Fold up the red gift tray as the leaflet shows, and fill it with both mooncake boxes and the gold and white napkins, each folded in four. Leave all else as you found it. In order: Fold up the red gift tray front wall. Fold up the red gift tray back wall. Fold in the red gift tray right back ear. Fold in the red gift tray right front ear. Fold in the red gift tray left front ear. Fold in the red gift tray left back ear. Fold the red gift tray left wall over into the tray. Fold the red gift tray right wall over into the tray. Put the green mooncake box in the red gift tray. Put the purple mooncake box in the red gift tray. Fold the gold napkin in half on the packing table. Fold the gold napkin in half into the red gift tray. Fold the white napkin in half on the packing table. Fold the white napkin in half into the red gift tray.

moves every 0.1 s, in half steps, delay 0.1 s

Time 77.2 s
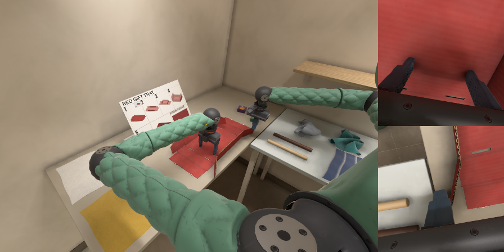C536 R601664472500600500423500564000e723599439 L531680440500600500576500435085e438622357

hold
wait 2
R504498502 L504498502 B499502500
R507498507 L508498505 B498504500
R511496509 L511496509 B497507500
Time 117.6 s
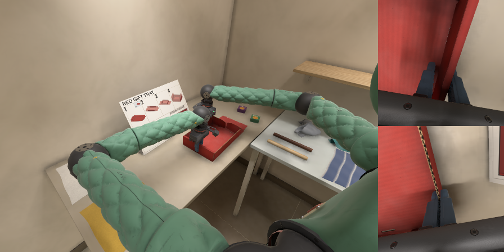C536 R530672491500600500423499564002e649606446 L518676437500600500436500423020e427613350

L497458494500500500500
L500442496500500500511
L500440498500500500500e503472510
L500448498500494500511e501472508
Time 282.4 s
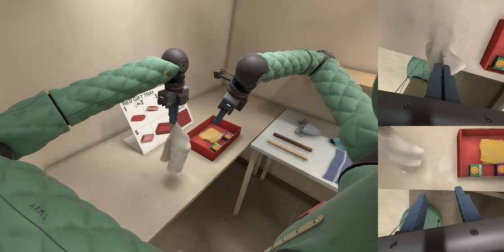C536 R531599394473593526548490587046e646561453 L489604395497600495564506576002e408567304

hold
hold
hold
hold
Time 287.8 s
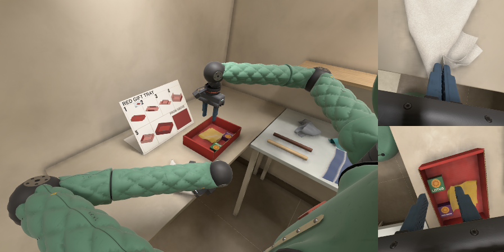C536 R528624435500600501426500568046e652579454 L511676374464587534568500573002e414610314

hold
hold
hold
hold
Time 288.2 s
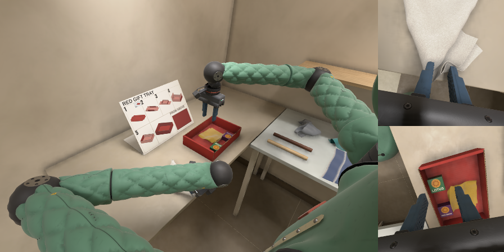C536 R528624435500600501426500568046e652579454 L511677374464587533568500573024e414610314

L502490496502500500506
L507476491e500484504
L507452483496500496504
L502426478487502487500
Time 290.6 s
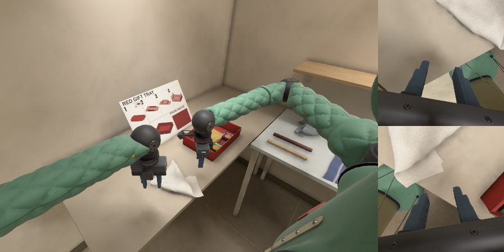C536 R517656393500600501490500600041e625594456 L472648356501600499600499503040e395586257

hold
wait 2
R506496500 L504496500
hold
R504498500 L504496500
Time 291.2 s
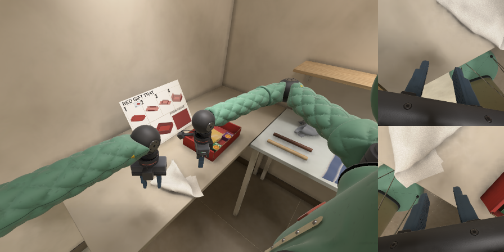C536 R517656393500600500490500600041e626594456 L472648356501600499600499503040e395586257

hold
hold
R498522494500486500497
R497548490500470500495
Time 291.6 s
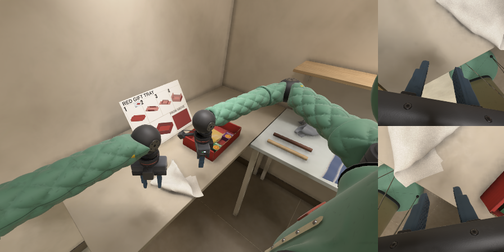C536 R518656394500600500490500600041e626594456 L472648356501600499600499503040e395586257

R495562488500460500505
R493560489500460500500
R495562488500460500500
R495560488500462500500e482528497
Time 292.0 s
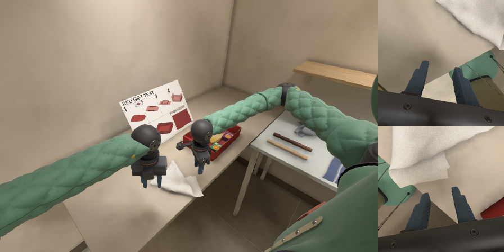C536 R516668392501600500466500594036e623600456 L472648356501600499600499503040e395586257

R499550492500476500500e488522497
R500538496500492502503
R502526498
R502516500500500500494
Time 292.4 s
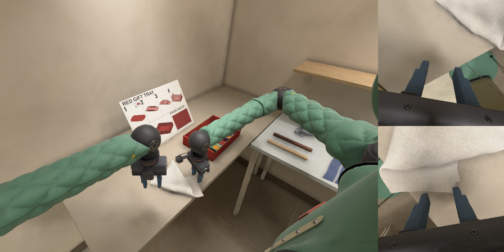C536 R515679390501600500450500587039e621605455 L472648356501600499600499503040e395585258

R502508500
hold
hold
hold
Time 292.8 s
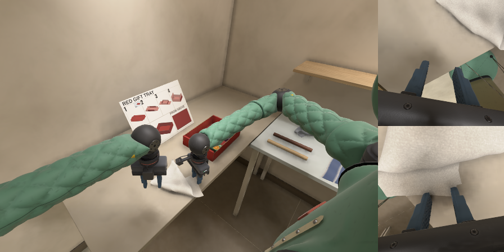C536 R515681390501600500450500587033e621607455 L472648356501600499600499503040e395585257

hold
R502498498500500502493
hold
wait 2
R502498500500500500493
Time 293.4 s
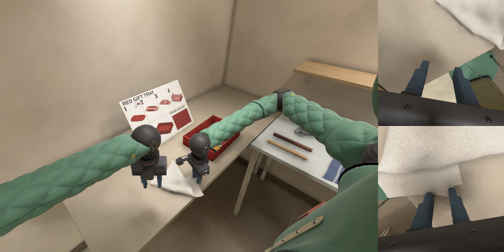C536 R515681390500600500450500587026e621607455 L472648356501600499600499503040e395585257

hold
hold
hold
R502498500500500500494
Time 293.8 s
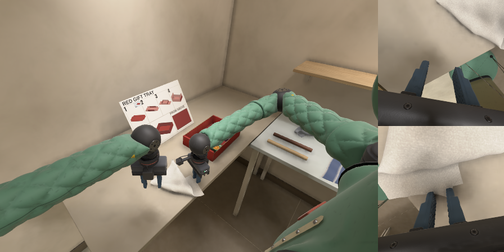C536 R515681390500600500450500587019e621607455 L472648356501600499600499503040e395585257

hold
hold
hold
R502498498500500500495
hold
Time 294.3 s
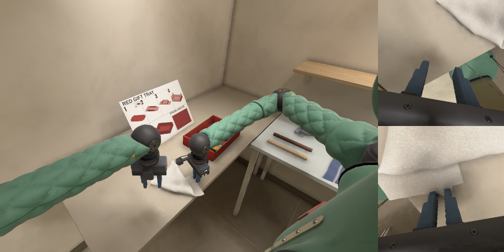C536 R515681390500600500450500587013e621607455 L472648356501600499600499503040e395585257

hold
hold
R502498500502500500495
hold
R502498498500500500500
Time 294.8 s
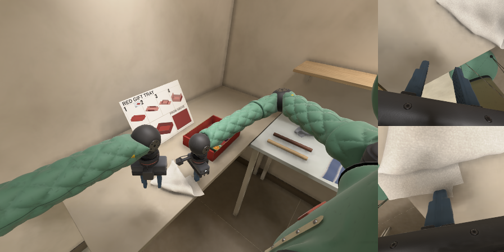C536 R515681390501600500450500587000e621607455 L472648356501600499600499503040e395585257

hold
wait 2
R508472503500500500514 L506502529500490502504
R514448505500500500519 L509508557500480502500
R517436513 L514512573500474500500
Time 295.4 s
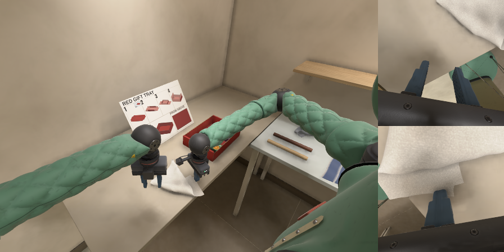C536 R516680390501600500450500587000e621606455 L472649358501600499600499506040e395586260

R520440522500498500523 L512512571500474500500
R524444530500496500500e538462505 L510510569500474500500
R529450539500494500503e544468502 L510510569500474500500
R530456545500494500500e550474500 L512510571502472500500
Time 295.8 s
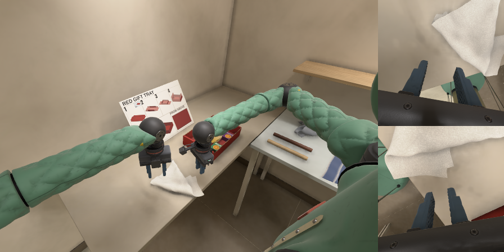C536 R519668394500600500449500586023e627599456 L474652372501600499597499524044e397588274

R530462547500494500503 L514510571502474502503
R528462548500494500500 L512510569502474502500
R530464549500494500503 L510510569500474500504
R530462549500494500500 L508510569500474500500e523510566
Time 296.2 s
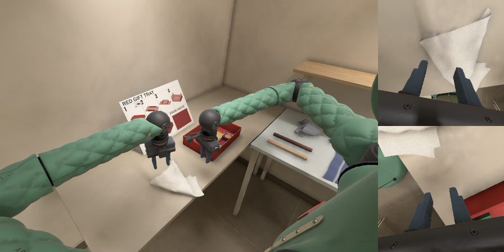C536 R525660404500600500445500584029e639593456 L477654387501600499591500542046e400589288

R528462546500494500500 L509510567502474500500e523508562
R528462546500494500500 L511512567502474500500
R528462546502494500505 L511516567502476500500
R528462544502494500500 L513526559500480500500
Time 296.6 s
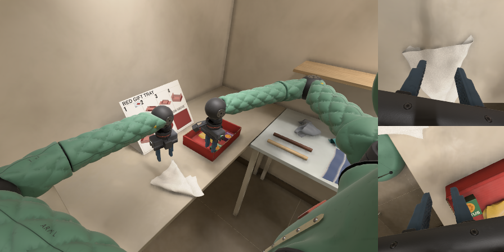C536 R531653414500600500441500581032e650589454 L479657402501600499581500558048e405591300

R528460546500494498503 L516538549502486500505
R528462544500494498500 L521550536502492500500
R525464540500494500500 L522556526
R516476525 L513560513
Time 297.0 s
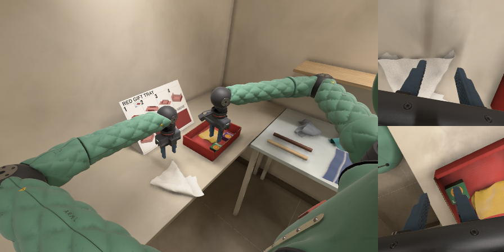C536 R537645424501600500438500578040e659586452 L482665413501600499575500567050e410596310

R507488509 L506558504502500500497
L498546496e507526509
Re490496501 L498532496
L500520498
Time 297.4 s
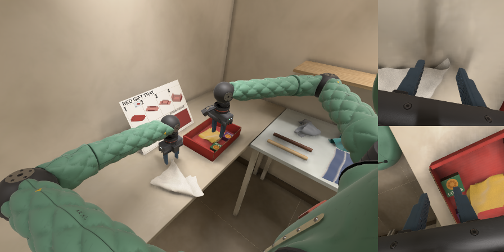C536 R539643428500600500437500577040e663585452 L484677415501600500574499567050e412602313

L502514498
hold
hold
hold
